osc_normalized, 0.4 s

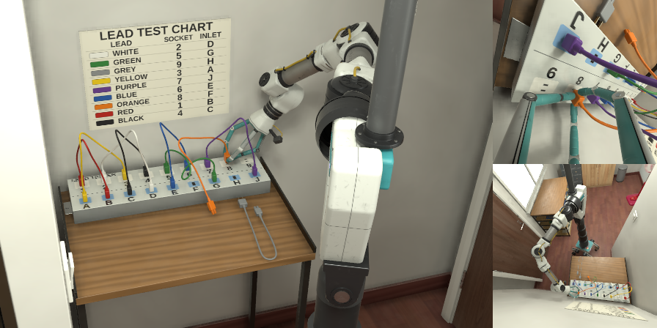R 347 -742 891, 60 12 -79, 72 35 60, 14, tips 0 -6 194, 15 5 197, -17 7 198. Base. Camera 100 1110 2116, 8 -83 -56, -99 -12 3

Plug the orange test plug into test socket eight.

[-0.005, 0.007, -0.061, 0.000, 0.000, 0.000, 0.86, 0.000, -0.008, 0.005, -0.007, -0.006, 0.000, 0.007, 0.003, -0.007, 0.000, 0.000, 0.000]
